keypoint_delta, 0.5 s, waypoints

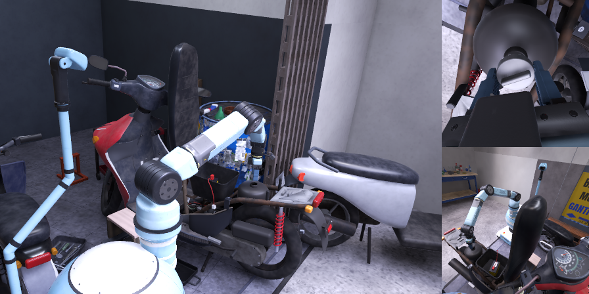R 261 980 1919, 0 100 0, -4 0 100, 54. Camera 1674, 3 39 92, 100 -7 0

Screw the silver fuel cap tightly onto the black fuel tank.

R501540499501499511502499491
